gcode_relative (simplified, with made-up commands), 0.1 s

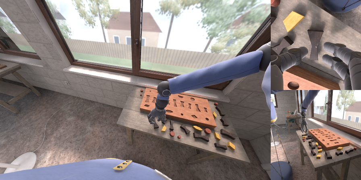R 526 -35 70, 0 0 -100, -45 89 0, 32, tips 0 -29 176, 15 25 177, -15 25 177. Base. Camera 135 20 791, 68 21 -71, 29 -96 0

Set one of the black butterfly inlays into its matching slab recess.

G91 G1 X-0.1 Y-1.0 Z-1.1 A0.0 B0.0 C0.0 S21.2
M100 (thumb) 0.0 9.4 -2.8
M100 (index) 0.0 -7.3 -1.5
M100 (middle) 0.0 -7.3 -1.5
